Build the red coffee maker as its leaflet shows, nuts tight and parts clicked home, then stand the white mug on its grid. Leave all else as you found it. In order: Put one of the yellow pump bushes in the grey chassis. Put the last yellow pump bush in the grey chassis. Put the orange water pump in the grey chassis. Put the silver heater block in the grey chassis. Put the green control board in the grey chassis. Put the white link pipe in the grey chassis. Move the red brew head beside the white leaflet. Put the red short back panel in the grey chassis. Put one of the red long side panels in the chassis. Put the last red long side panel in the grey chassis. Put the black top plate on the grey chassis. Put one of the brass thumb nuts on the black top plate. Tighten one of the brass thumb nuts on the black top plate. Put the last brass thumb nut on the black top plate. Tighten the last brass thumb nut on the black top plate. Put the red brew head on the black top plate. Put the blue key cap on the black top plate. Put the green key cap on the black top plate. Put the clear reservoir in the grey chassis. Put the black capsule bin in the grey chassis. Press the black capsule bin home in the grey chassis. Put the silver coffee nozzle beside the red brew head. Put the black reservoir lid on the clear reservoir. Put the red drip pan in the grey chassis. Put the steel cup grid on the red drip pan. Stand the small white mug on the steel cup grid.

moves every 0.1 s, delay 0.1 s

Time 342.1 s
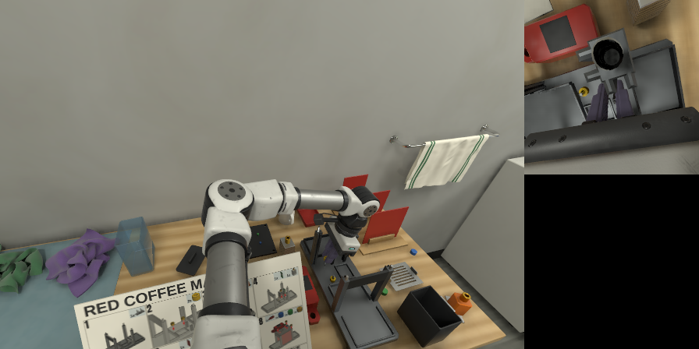C535 R549659363474597496485500599012e482580334

R500506500
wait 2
R501505501
R501504501
hold
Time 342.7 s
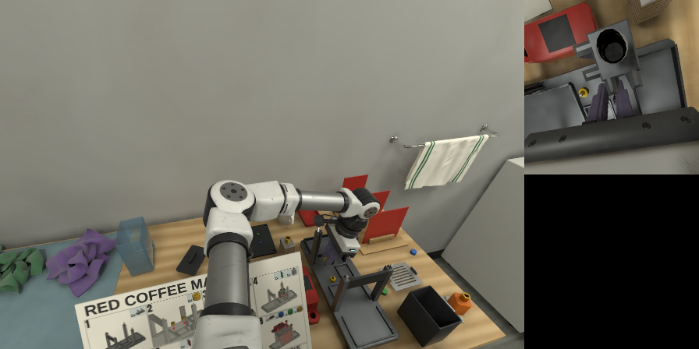C535 R550660363474596496485500599012e483581335

R500503502
R499503502
R498503501
R499503500
R499503499
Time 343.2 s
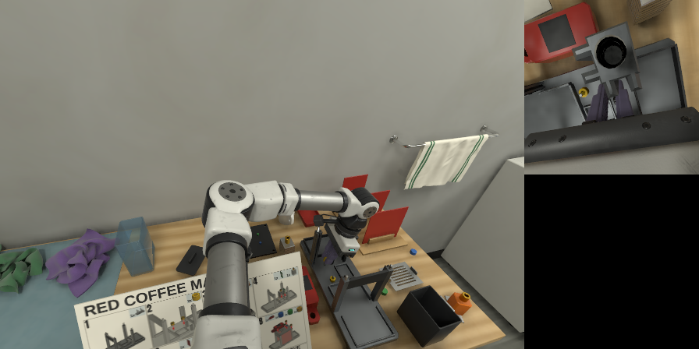C535 R549660363474597496485500599012e483580334

R500503499
R501503499
R501503500
R501504501
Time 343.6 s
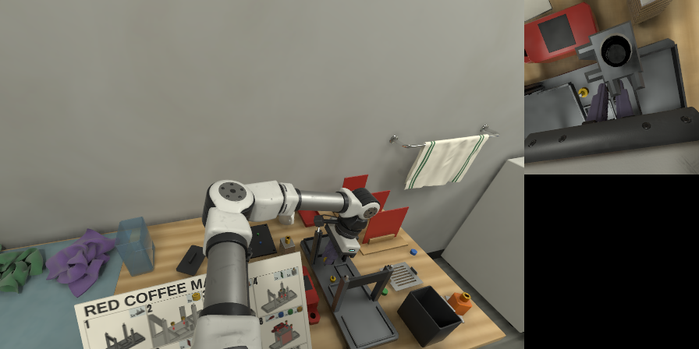C535 R550660363474596497485499599012e483580334

hold
R500505501
hold
R500506500
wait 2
R500500500
R500495500
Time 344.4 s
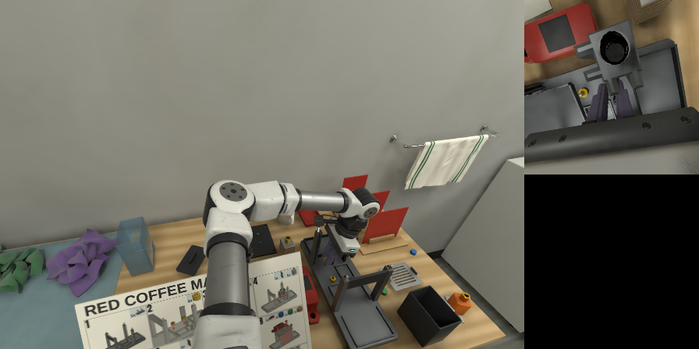C535 R550660363474596497485499599012e483580334

R499494500
hold
R499500500
hold
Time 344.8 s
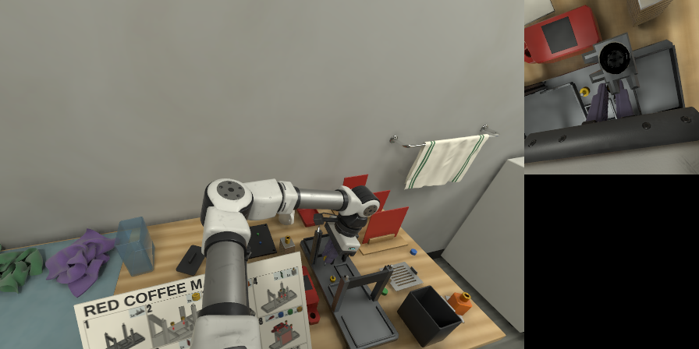C535 R549658363474597497485500599012e482579334

hold
hold
R500501500
R500503500
R500506500
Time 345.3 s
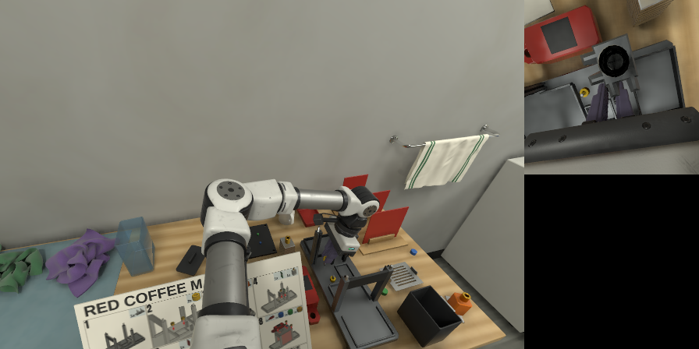C535 R549659363474597496485500599012e482580334

R500508500
R500506500
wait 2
R500505500
R500504501
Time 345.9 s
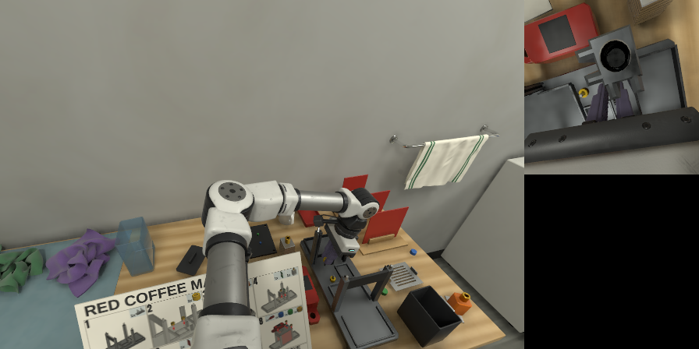C535 R549660363474596497485499599012e483580334

hold
R499503502
R498503501
hold
R498503500
R498503499
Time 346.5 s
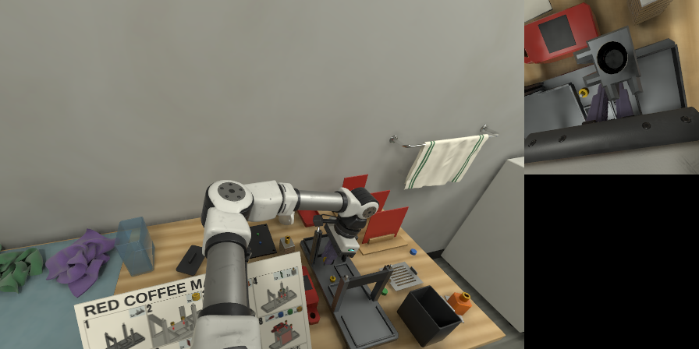C535 R549660363474597496485500599012e482580334

R499503499
R500503499
R500503500
R500504501
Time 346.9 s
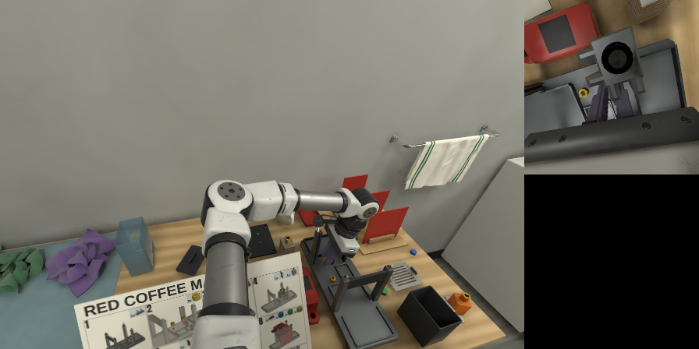C535 R549660363474597497485499599012e482580334

hold
R499505500
hold
hold
R499500500
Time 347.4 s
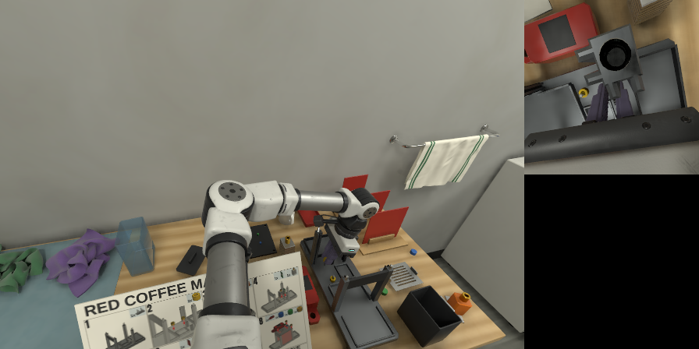C535 R549660363474597497485499599012e483580334

R499495500
R499494501
R500494502
hold
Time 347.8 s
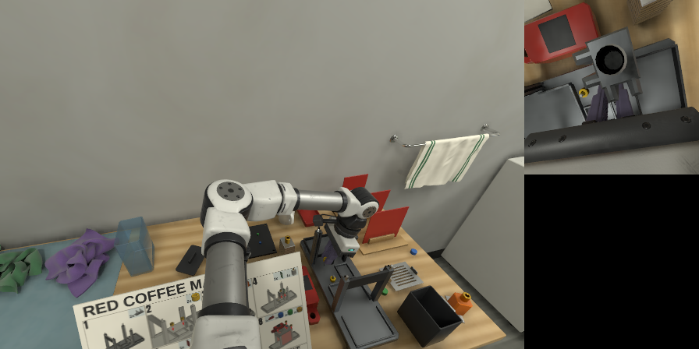C535 R549659363475597496485500599013e482580334

hold
hold
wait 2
R500501500
R500503500
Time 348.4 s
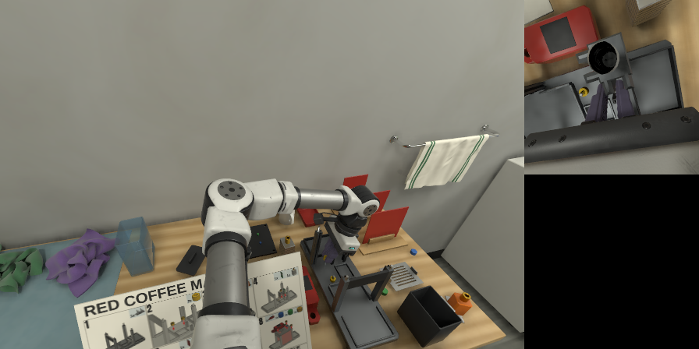C535 R549658363474597496485500599014e482579334

R500506500
R500508500
R500507500
hold
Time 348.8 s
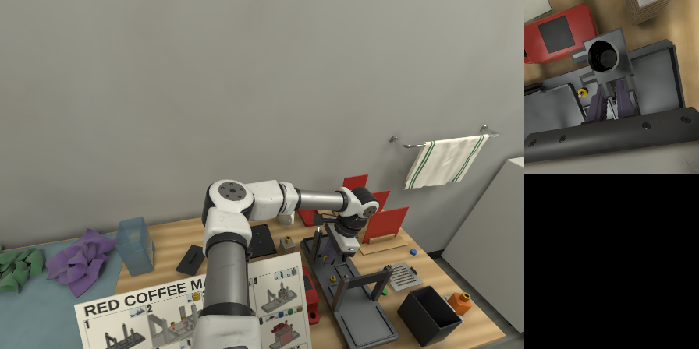C535 R549660363474597497485499599015e483580334

hold
R501505501
R501504501
R501503502
R500503502
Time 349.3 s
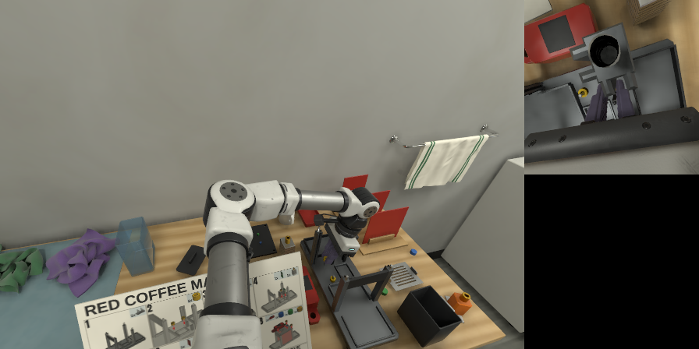C535 R549660363474596496485500599015e483580334

R499503502
R498503501
hold
R499503500
R500503499
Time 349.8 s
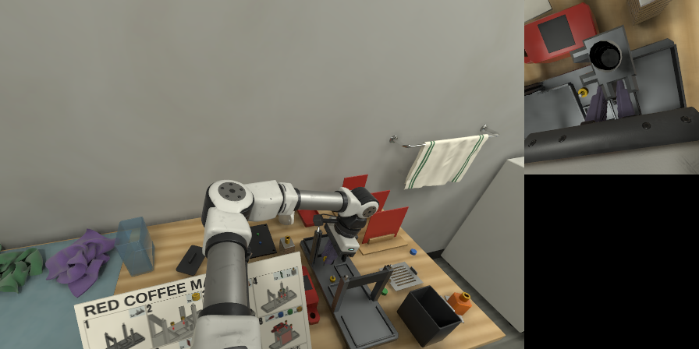C535 R549660363474597496485500599015e482580334

R501503500
R501503501
R501501502
R500502502
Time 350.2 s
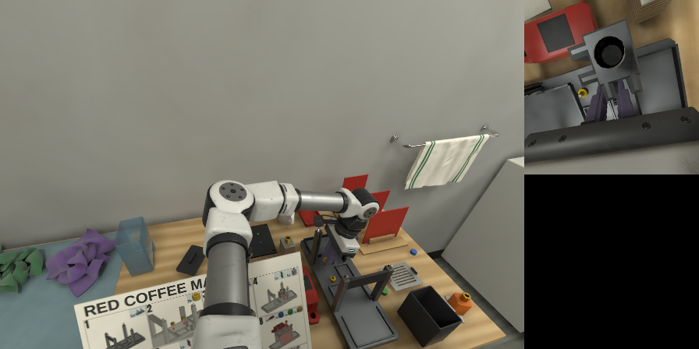C535 R549660363474596496485500599015e483580334

R500503502
hold
hold
hold
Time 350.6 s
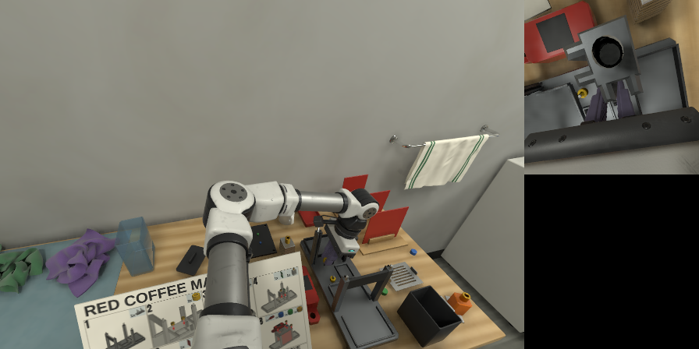C535 R549661363474596496485500599015e483581334

R500505501
R500509501
R500510502
R500509502
R500508502
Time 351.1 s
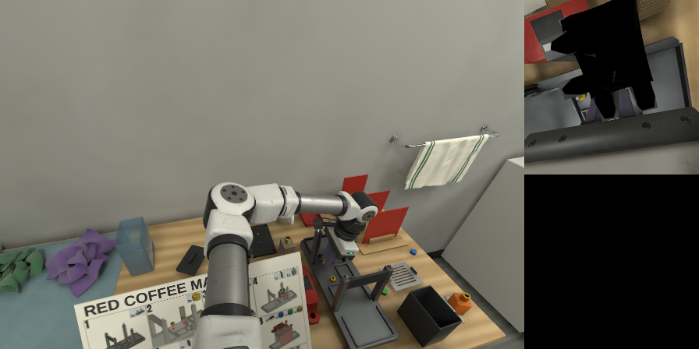C535 R549663363474596496485500599015e483582334

R500507502
hold
hold
R500502502501500500510
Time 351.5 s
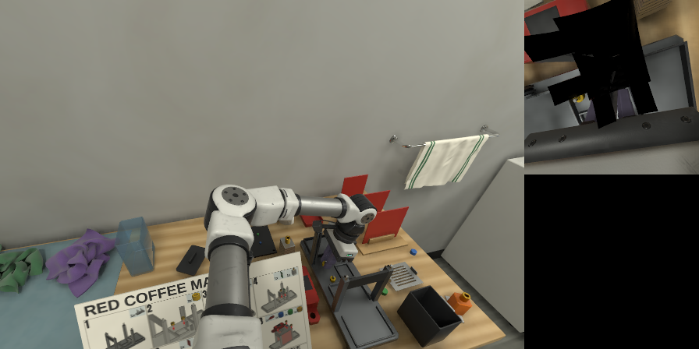C535 R549665363474597496485500599015e484583335

R500502502501500500508
hold
hold
R500498500
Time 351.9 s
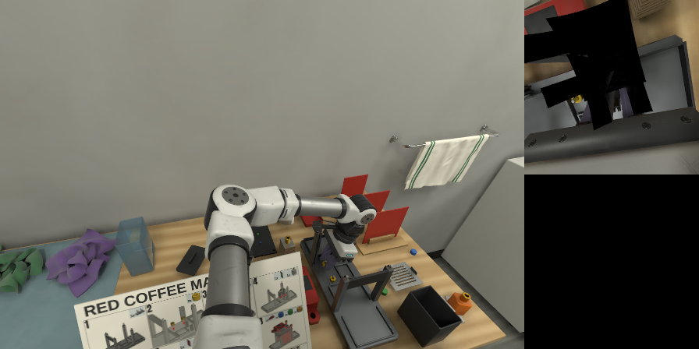C535 R549666363474597497485499599023e483583334

R500484499
R500467500500499499500
R503455499500494498500
R509451496500488497500
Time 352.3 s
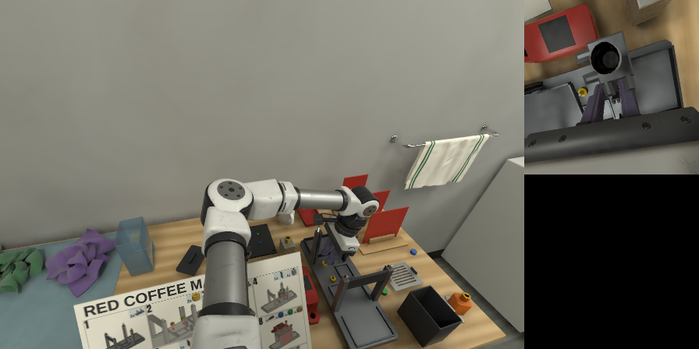C535 R549656363475597497483499599023e482579334

R524458491501483497500
R535470486501482497500
R527484489500489498500
R510495496500496499500
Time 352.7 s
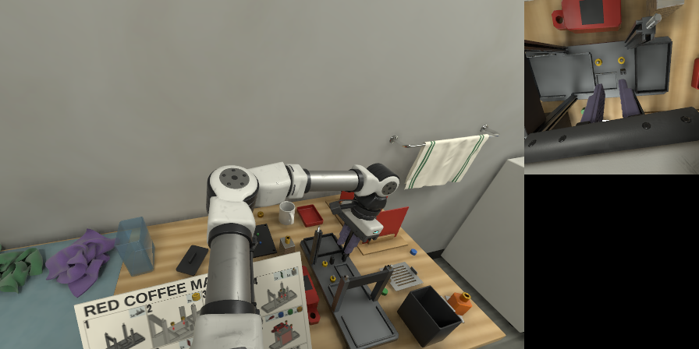C535 R561640358481598493460499592023e487571334

hold
hold
R523499491501492498529
R546498483502484497500
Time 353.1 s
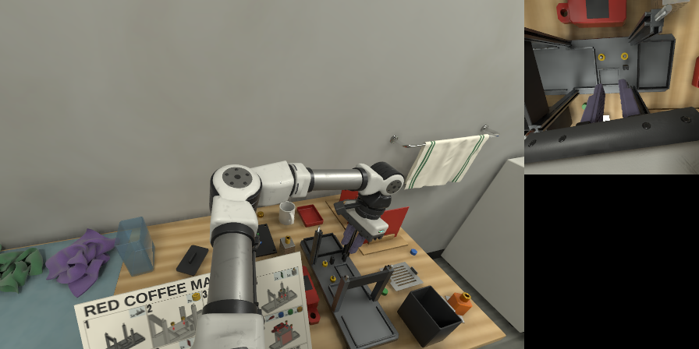C535 R562640358482598492458499591023e487571334

R556498479502481496500
R555500479502481496500
R555501479503481496500
R555500480503481497500
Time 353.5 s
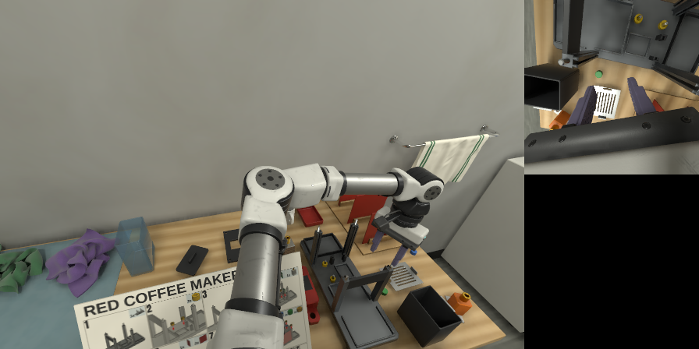C535 R589639348491599492432500573052e506572334

R555500480504481497500
R555500480504481497500
R554501480504480497500
R553502481504481497500
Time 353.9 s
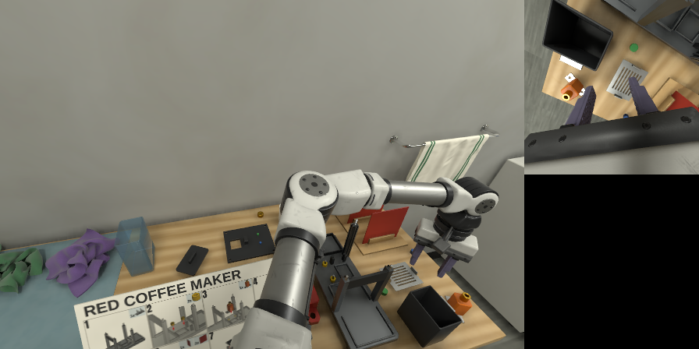C535 R610639341496600495415500553052e520573331

R549504482504483497500
R543507485504484498500
R532512489503488499500
R521516493502492499500
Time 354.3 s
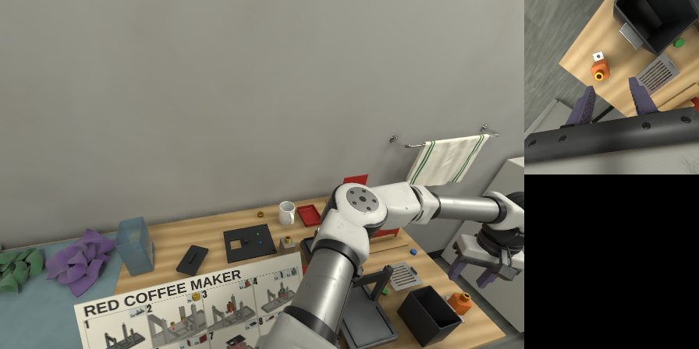C535 R630641333500600500405500530052e539574324

R510512497
hold
hold
hold
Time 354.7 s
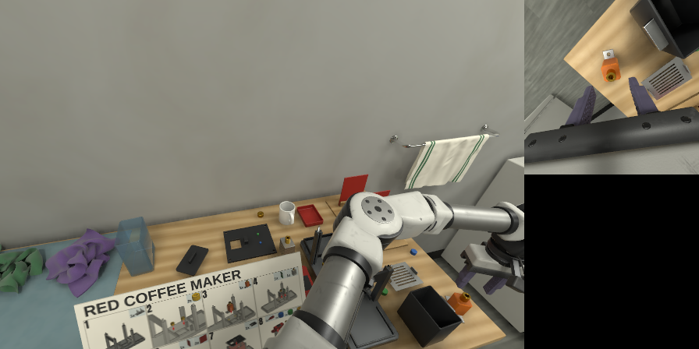C535 R634645332501600501403500525052e544577321

R499511498
R499522497
R499527498
R500526499
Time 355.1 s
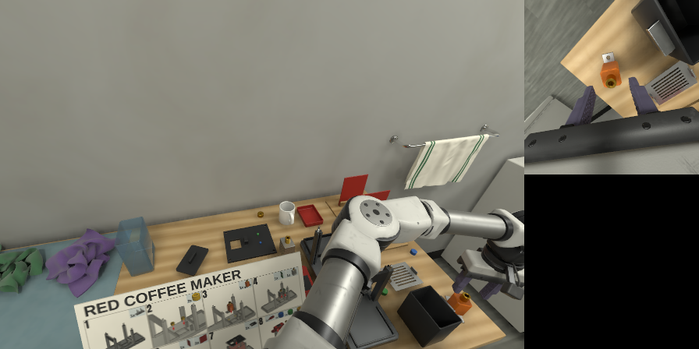C535 R633653331501600501403500526052e544581321

R500524500
R500520500
R500516500
R500513500
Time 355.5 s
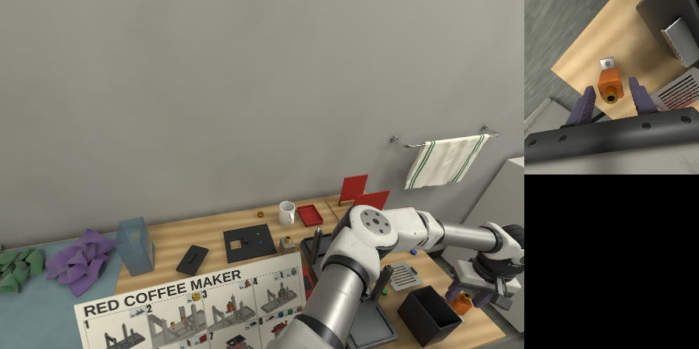C535 R633661331501600501403500526052e545585321

R500507500
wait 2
R500500500500500500460
R500500501500500500460
R500500501500500500460
